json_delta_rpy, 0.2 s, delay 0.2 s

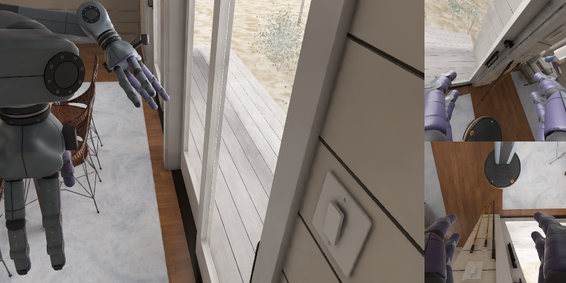R 424 -138 1419, 0 1 -100, -1 100 1, 151, tips 22 -87 176, 22 87 176, -22 87 176, -22 -87 176. L 621 298 1403, 53 -56 -64, -30 -83 48, 151, tips 22 88 176, 22 -88 176, -22 -88 176, -22 88 176. Camera 550 -587 1831, 23 81 -53, 97 -23 8

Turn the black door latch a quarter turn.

{"left": {"position": {"x": 26.8, "y": -10.9, "z": -12.9}, "rotation": {"roll": -1.8, "pitch": -7.0, "yaw": 0.8}}}
